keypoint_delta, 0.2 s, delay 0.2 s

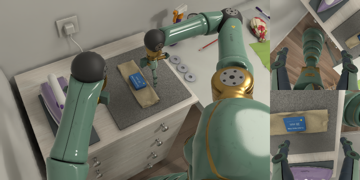R 93 691 547, 0 100 0, 45 0 -89, 83, tips 0 -48 97, 0 47 97. L -64 534 296, 0 100 0, 27 0 96, 83, tips 0 50 96, 0 -49 97. Camera 1642, 5 82 57, 100 -6 0

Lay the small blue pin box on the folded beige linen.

done
